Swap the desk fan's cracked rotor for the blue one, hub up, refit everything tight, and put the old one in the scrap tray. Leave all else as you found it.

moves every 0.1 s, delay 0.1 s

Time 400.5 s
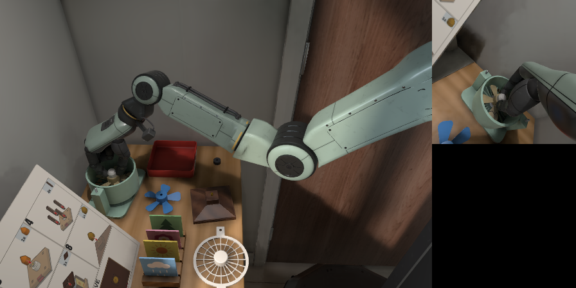C541 R430648394496600498401496485006t519538648i521572650m509554576r487550569e538611372

hold
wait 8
R500497500500497500500
R500497500500494500500
R500498500500493500500
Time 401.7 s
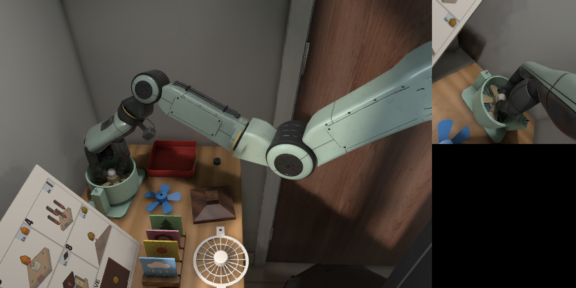C541 R430648394496600498402496482006t519538648i521572650m509554576r486551568e538611372

R500497500500493500500
hold
hold
Rt504526491i504477491
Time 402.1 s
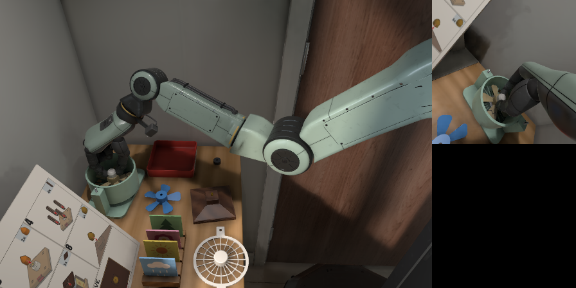C541 R430648394497600498403496475006t519538649i521572650m509554576r486551568e536609374

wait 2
R501497500500497500500
R500497500500495500500
R500497500500495500500
R501497499500495500500
R501497499500496500500
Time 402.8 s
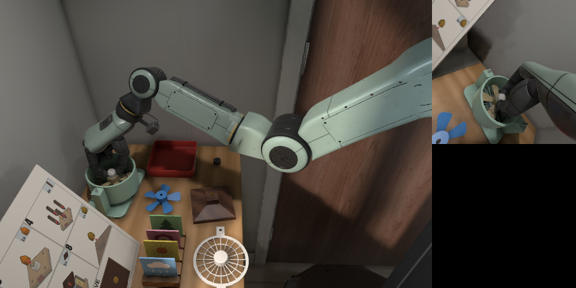C541 R430648394497600498405496469006t520538649i521572650m509554576r486551568e535608375

hold
hold
hold
hold
R501498500499498500500
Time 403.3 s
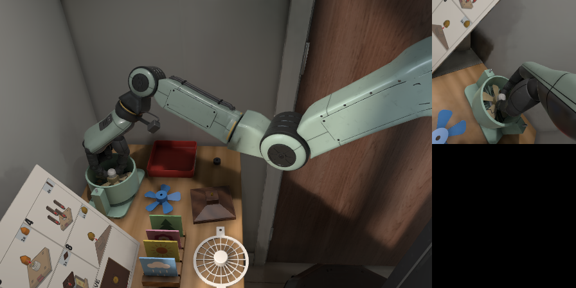C541 R430648394497600498406496466006t520538649i521572650m509554576r486551568e535607375

R501498500500495500500
R501498500500494500500
R501497500500495500500
hold
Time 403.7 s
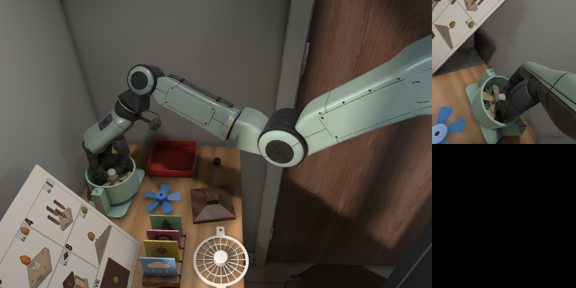C541 R430648394497600497409496460006t519538648i521572650m509554576r486551568e534606377

hold
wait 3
R501498500500497500500t504521493i503480493m500500499
R501498500500493500500t504518494i503483494
R500498500500489500500t504516495i503485495
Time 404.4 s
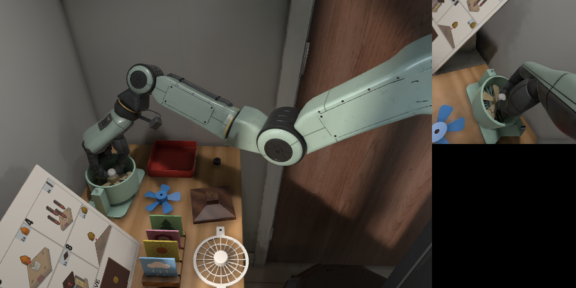C541 R430648394497600497410496457006t520538648i521573650m509554576r486551568e533605377

R500498499500485500500t503515496i502486496
R501498499500484500500t502514496i502487496
R501498500499484500500t501513496i501488496
R500499500499485500500
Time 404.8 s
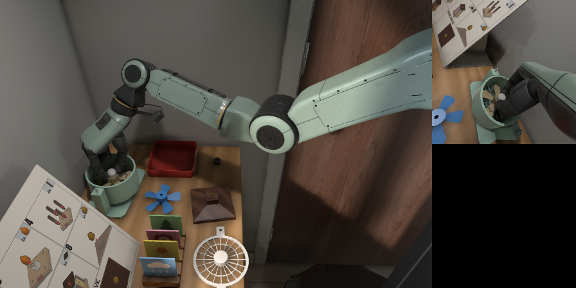C541 R430648395498600497421496439007t521538649i521573650m509554575r486551568e529599381

R500499500500487500500t502512497i502489497
R501498500500491500500t501512497
Rt501511497
hold
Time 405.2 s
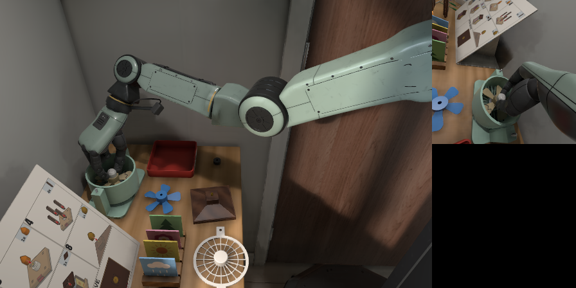C541 R429648395498600496434496425007t521538649i521573650m509554575r486551568e523591384

hold
Rt501506499i501494499
Rt501500500i500499500
Rt500499500i500501500
hold
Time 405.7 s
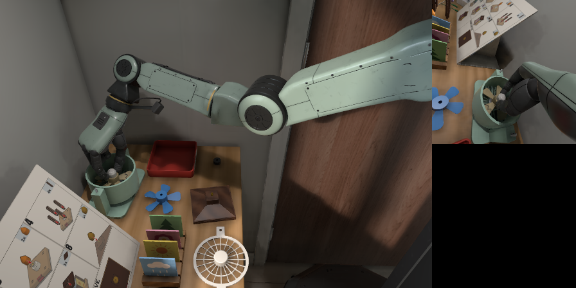C541 R429648395498600496434495425009t521536649i521575651m509554575r486551568e523591384

Rt500499500i500501500
hold
Rt500495499i499505499m500500501r500500501
Rt500495500i499505499m500500502r500498505
Rt499497500m500499509r500499506
Rt499500500m499500507r500499507
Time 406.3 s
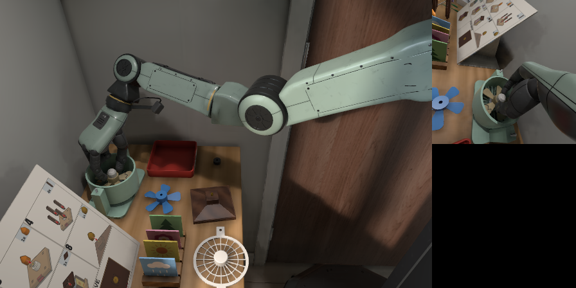C541 R430648395498600496434496425016t520532649i520580650m509554577r487550571e523591384

Rm499499505r500499506
Ri500499500m500500503r500499505
Rr500499503
Rm500500503
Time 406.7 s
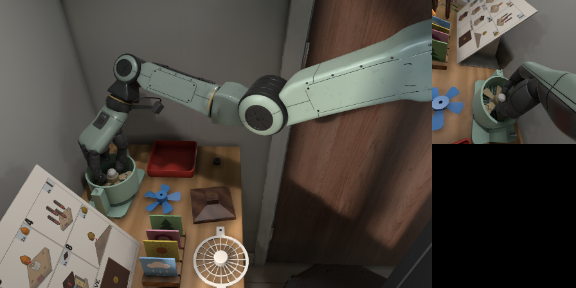C541 R430648395498600496434496425015t520532648i520581650m508553585r487549579e523591384

Rm500500503r500500501
hold
Rm500500503
R500501500
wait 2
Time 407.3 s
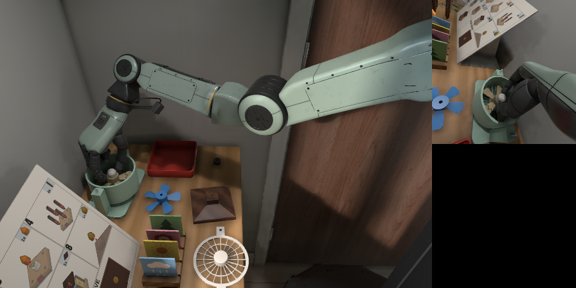C541 R430648395498600496434496425015t520532648i520581650m508552589r487549580e523591384

hold
R500500500500507500500
R500500500500515499500
R501500499499520499500
R500500499499524499500
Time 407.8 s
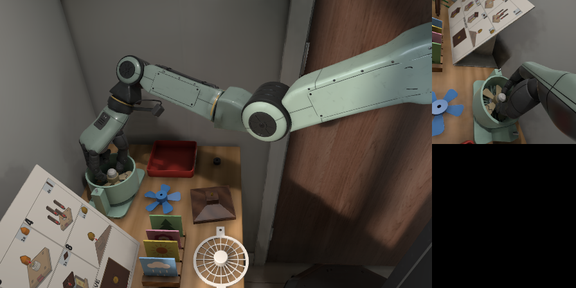C541 R430648395499600496426496433015t520532648i520580650m508552589r487549580e526596383

R500501500500528499500
R500500500500530499500
R500500500499532499500
R500500500499533499500
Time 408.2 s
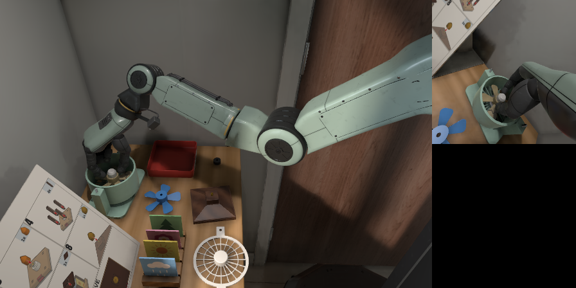C541 R430648394498600495405497468015t519532648i520580650m508552589r487549580e534607376

R500501499500533499500
R500501499500533499500
R500500499500533498500
R499500500500533498500
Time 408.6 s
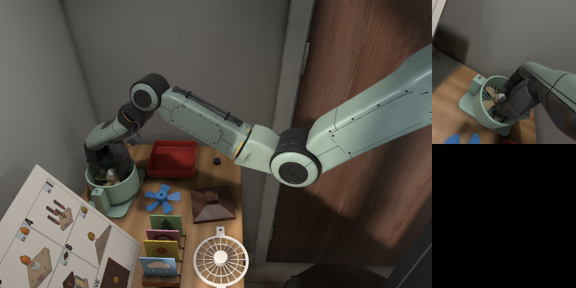C541 R430648394497600494402498519015t519532648i520580650m508552589r487549580e539613368

R499500500500533499500
R500500499500533498500
R500500499500533498500
R500500500500533498500
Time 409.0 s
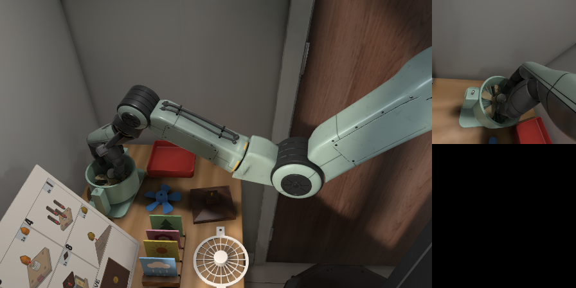C541 R429648393496600494424501565015t519532648i520580650m508552589r487549580e537613361

R500501500500531498500
R499500500500528498500
R499500500500525497500
R500500499502521496500
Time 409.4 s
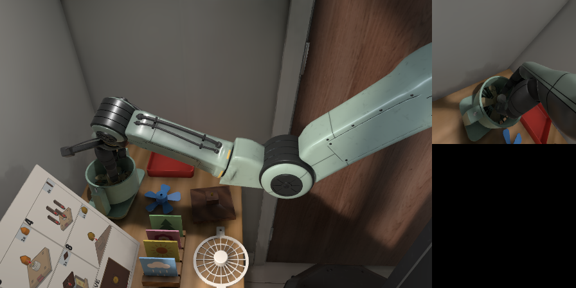C541 R429648394495600495462503593015t519532648i520580650m508552589r487549580e530608357

R500500499504516496500
R500500499503508497500
hold
hold
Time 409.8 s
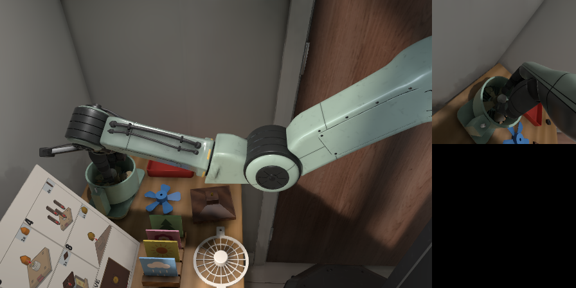C541 R428648393499600499486501599015t519532648i520580650m508552589r487549580e523601355

hold
Rt500502500i500497500
R501500499t500504500i500495500
Rt500504500i501495500
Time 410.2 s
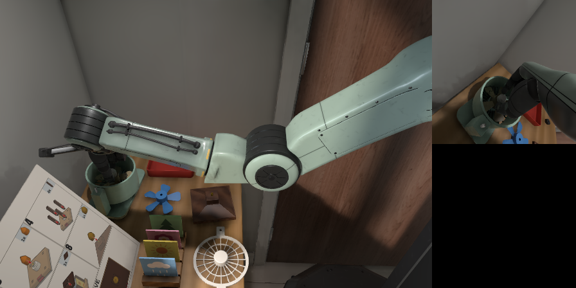C541 R429648394499600499486501599013t520533648i520579650m508552589r487549580e522601355

Rt500504500i501495500
Rt500499500i501495500
Ri500497500
Rt500504499i500496499m500500499r500500499
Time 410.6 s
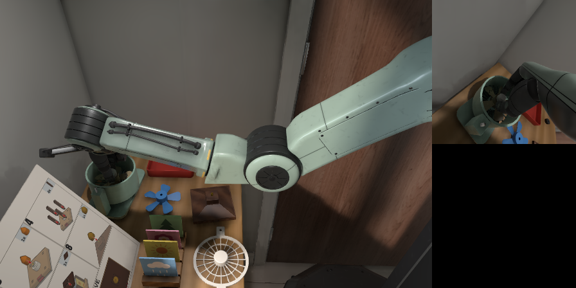C541 R429648393499600499486501599010t520534649i521574651m508552589r487549580e523601355

Rt500508498i501493497m500500496r500500496
R500500500500499500500t500508498
R500500500500495500500t500508499i501493498m500500496r500500496
R500499500500492500500m500500496r500500497
R500499500500489500500m500500496r500500497
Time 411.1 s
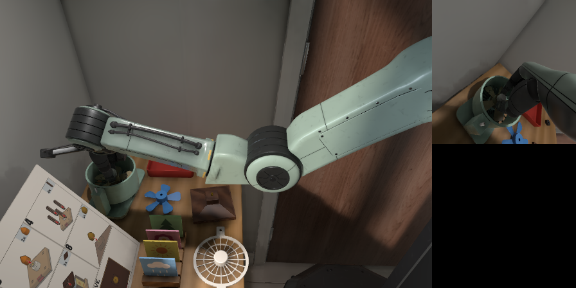C541 R429648393499600499482501598008t519536648i521573650m508553585r487549575e523602355

R500500500500486500500t501507498m500500496r500501497
R500500500500484500500
R501500500500483500500i501492498m500500496r500501497
R501500500500482501500
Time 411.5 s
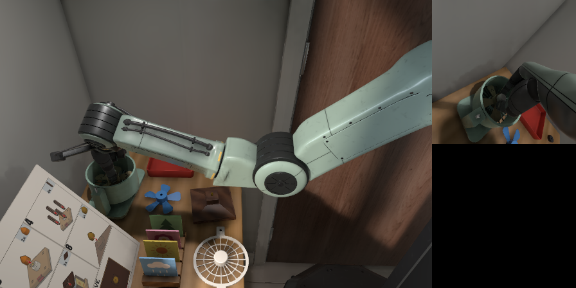C541 R429648393500600499463501593007t519536649i521573650m508553581r487550572e528606356

R500500500499480501500m500500497r500501497
R500500500499479500500m500501498
R500500500500478500500
R500500500500477500500
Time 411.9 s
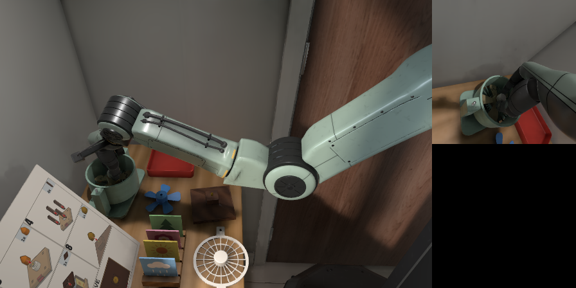C541 R429648393500600499437501577008t520536648i521573650m508553577r487551568e534611359

R501500500500476500500
R501500500500476500500
R500500500499475500500
R500500500499475500500
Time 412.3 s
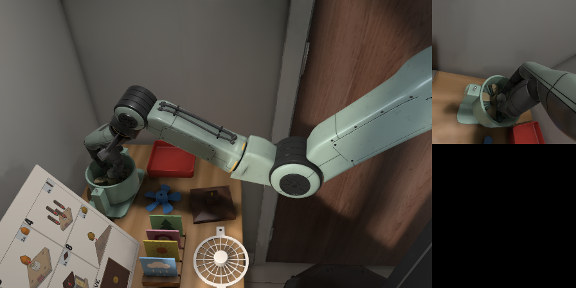C541 R429648394501600500413501549008t520537648i521574650m508554576r487551568e537613362

R501500500500475500500
R501500500500475500500
R501500500499475500500
R501500500499476499500
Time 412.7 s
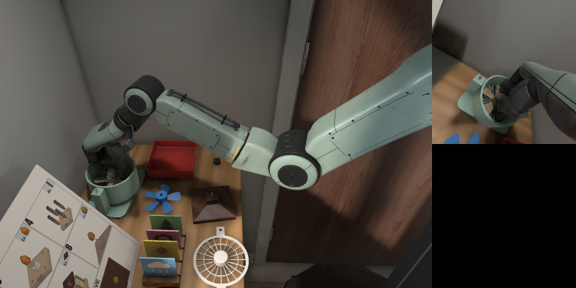C541 R430648394501600501401501512008t520537648i521574650m508554576r487551568e538612367

R500500500500476499500
R500500500500476500500
R501500500499477500500
R501500500499479499500
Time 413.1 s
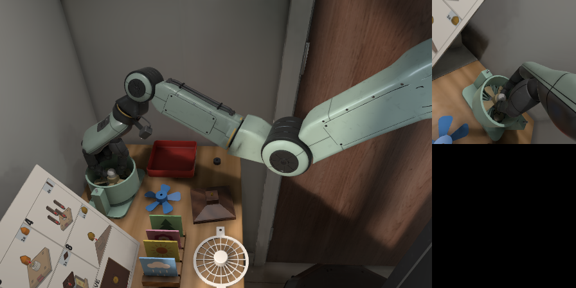C541 R430648394501600501403501475008t520537648i521574650m508554576r487551568e535608373

R501500500500480499500
R501500500500481500500
R501500500500482500500
R501500500500484499500
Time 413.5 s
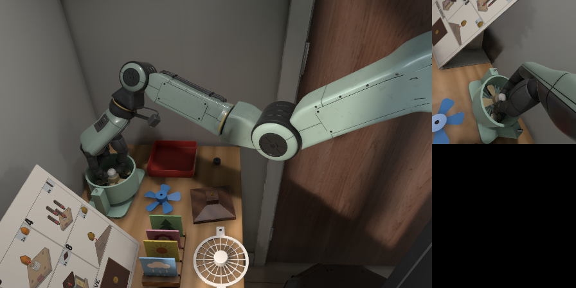C541 R429648394500600502416501446008t520537648i521574650m508554576r487551568e530602378

R500500501499486499500
R501499501499488499500
R501499500500490500500
R501500500500494500500
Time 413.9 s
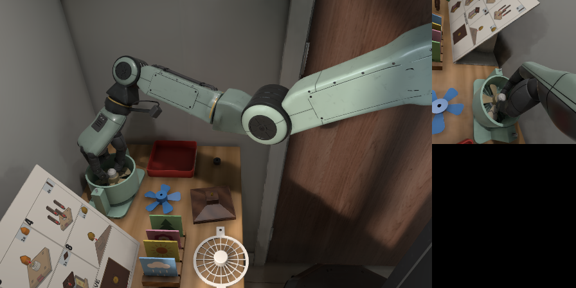C541 R429648394500600501430501429008t520537648i521574650m508554576r487551568e524594382

hold
hold
Rt500505499i501494498r500501499
Rt500502500i500498500r500501500
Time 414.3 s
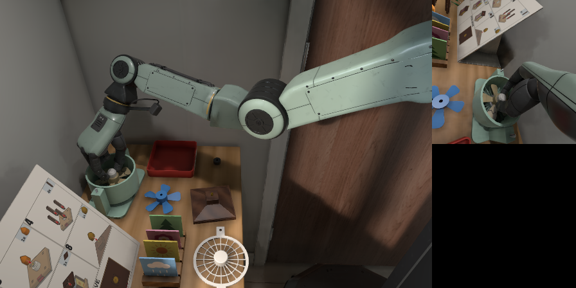C541 R430648394500600501434501425008t519537648i521574650m508554576r486552568e523592383

Rt500499500i500501500r500499500
Rr500499501
R500500500t500499500
Rt500498500i500500499
Rt500497500i499502500
Rt500496500i499504500
Rt500498500
Ri500503500m500498504r500499504
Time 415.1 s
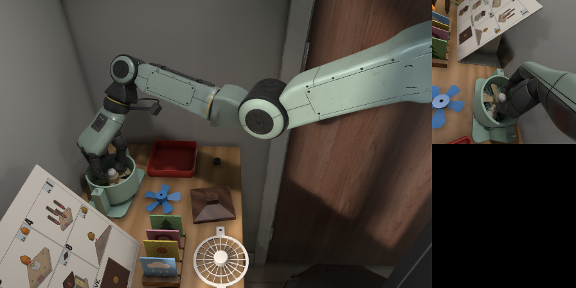C541 R430648395500600501434501425014t519533648i520578650m508554576r487551568e523592383

Rm500497505r500499506
Rm500499509r500499507
Rr500499506
Rm500500504r500499505
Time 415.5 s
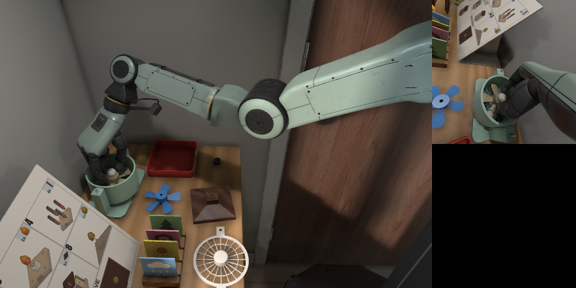C541 R430648395500600501434501425015t519532648i520581650m509551584r487549575e523592383

Rm499500503
R500500500500501500500m499500503
R500500500500507500500r500500501
R500500501500514500500m500501502
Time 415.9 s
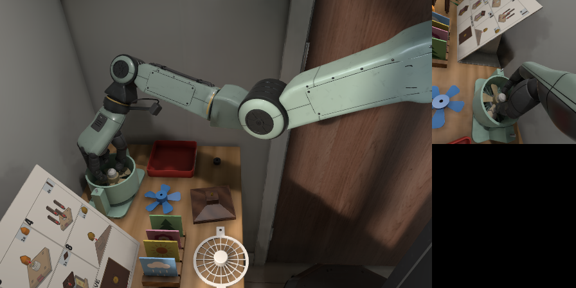C541 R430648395500600501433501426015t519532648i520581650m508551587r487548579e523592383

R500500500500520500500
R500500500500524501500
R501501499500527501500
R501501499500530501500
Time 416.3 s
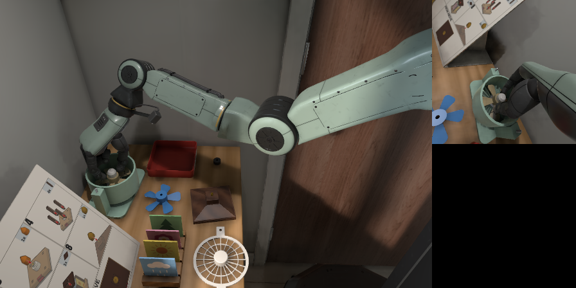C541 R430648395500600501415501448015t519532648i521581650m508552589r487548580e530602378

R500500499500532501500
R500500500500534501500
R500500500500534500500
R500500500500533500500
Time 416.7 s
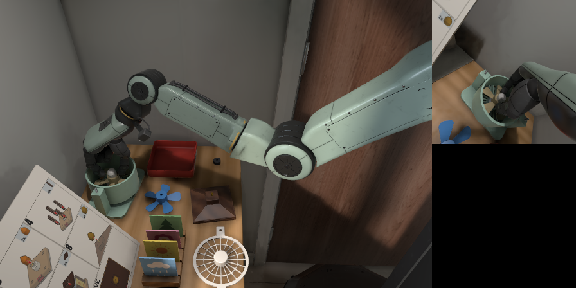C541 R430648394499600500400499494015t519532648i521581650m508552589r487548580e537611370

R500499499500532501500
R500500499501532500500
R500500499501533500500
R499500500501534500500
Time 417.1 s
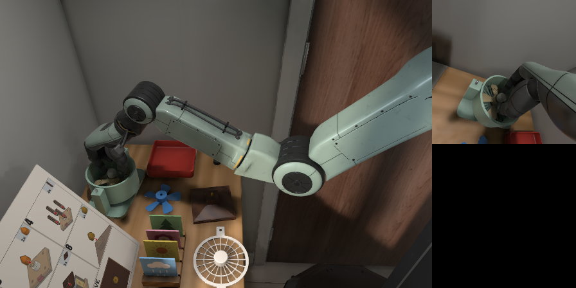C541 R430648394499600499410499543015t519532648i521581650m508552589r487548580e539614363

R499500500500534500500
R500500500500532500500
R500501500501530499500
R500500500501528499500
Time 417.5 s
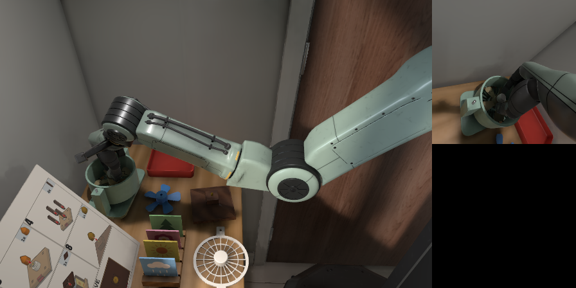C541 R429648393497600499443499582015t519532648i521581650m508552589r487548580e534611358

R500499500500525499500
R500500499499521499500
R500500500499516498500
R501500501499508498500
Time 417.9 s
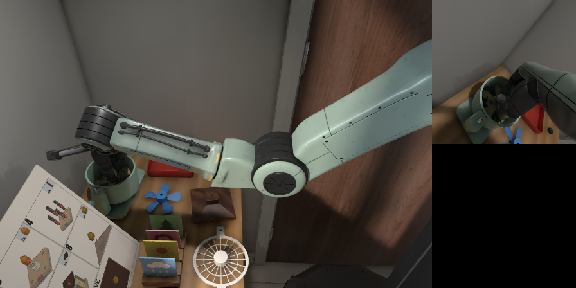C541 R429648393497600500478499598015t519532648i521581650m508552589r487548580e526604355

R500499500
hold
hold
Rt500502500i500496499
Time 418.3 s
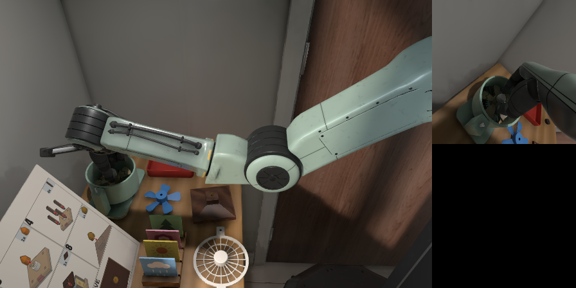C541 R429648393499600499485501599015t519532648i521581650m508552589r487548580e523601355

Rt500504500i500494499
Rt500504500i500494500
Rt500504500
R500500500t500498500i500496500
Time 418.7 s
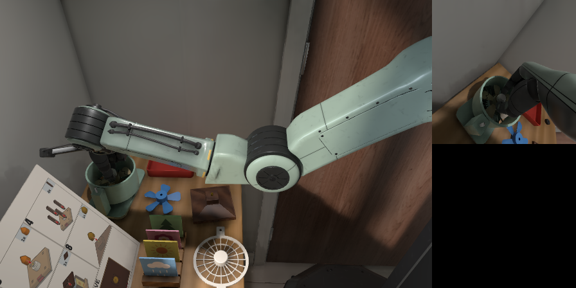C541 R429648393499600499485501599010t519535649i521576650m508552589r487548580e523601355

Rt500498500i500495500
Rt500503499i500497499
Rt501508499i501494498m500500498r500500498
Rt501507499i501496498m500500496r500500496
Ri501495499
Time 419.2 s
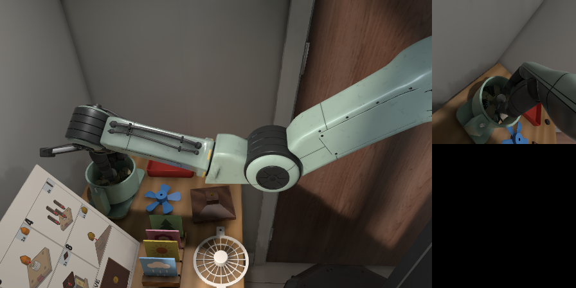C541 R429648394499600499485501599009t519535648i521573650m508553589r487548579e523601355

Rm500500496r500500496
Rm500500496r500500497
Ri501494498m500500496r500500497
Rm500500496r500501497
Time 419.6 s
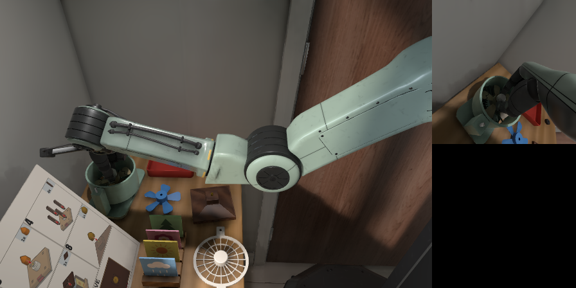C541 R429648393499600499485501599008t519535649i521573650m508553584r487549574e523601355

Rm500500497r500501497
R500500499500499500500t501506498m500501497
R500500499500495500500r500501498
R499500500500491500500i501493498
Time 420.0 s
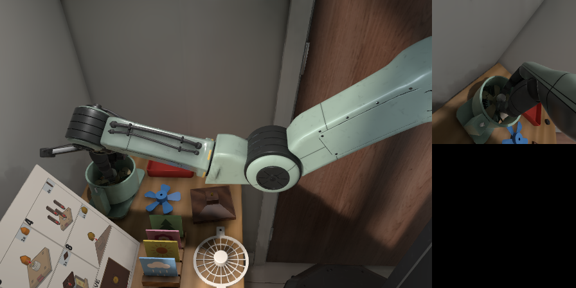C541 R429648393499600499485501599008t519536649i521573650m508553579r487549571e523601355

R500500500500488500500m500500499r500501498
R500500500500486500500r500501499
R500500500500484500500
R500500500499482500500t501506499m500500499
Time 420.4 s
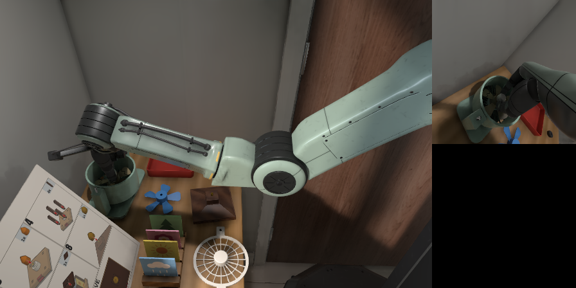C541 R429648393499600499468501595008t520536648i521574650m508554578r487551569e527605356

R500500500499481500500r500500499
R500500500500480501500t500507499m500500499
R500500500500479501500m500500499
R500500499500478500500
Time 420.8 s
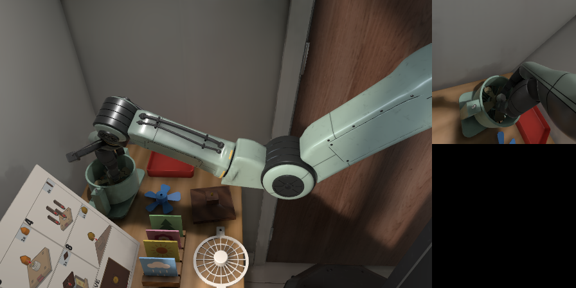C541 R429648394500600499442501581008t520536648i521573650m508554577r487551568e533610358

R500500500500477500500
R500500500499476500500
R500500500499476500500
R500500500500475500500
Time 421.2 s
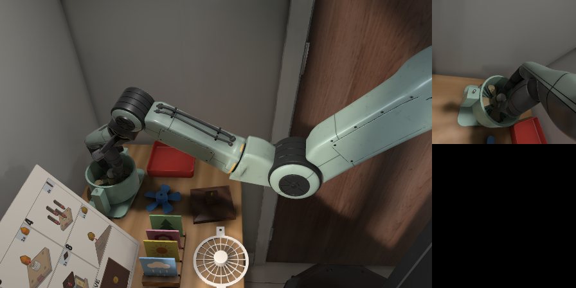C541 R429648394501600499417501556008t519536648i521574650m508554576r487551568e537613362

R501500500500475500500
R501500500500475500500
R501500500500475500500
R501500500499475500500
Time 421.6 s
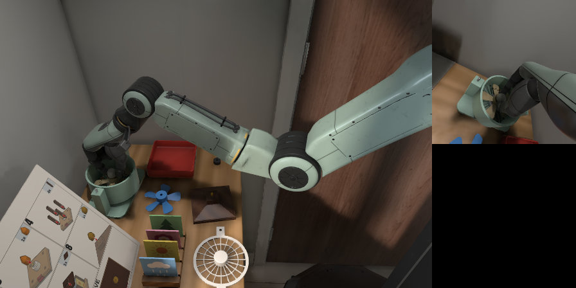C541 R430648394501600500402501520008t519537648i521574650m508554576r487551568e538613367

R500500500499476500500
R500501500500477500500
R501500500500477500500
R501500500500477499500
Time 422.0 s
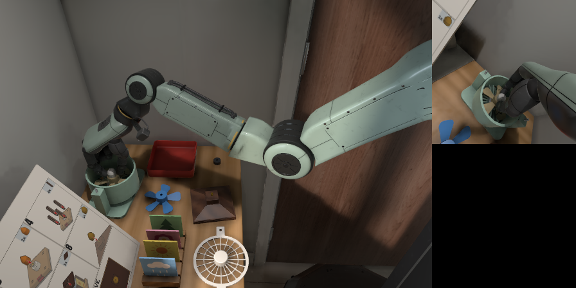C541 R430648394501600501401501483008t519537648i521574650m508554576r487551568e535609372

R500500500500478499500
R501500500499480500500
R501500500500482500500
R500500500500483500500
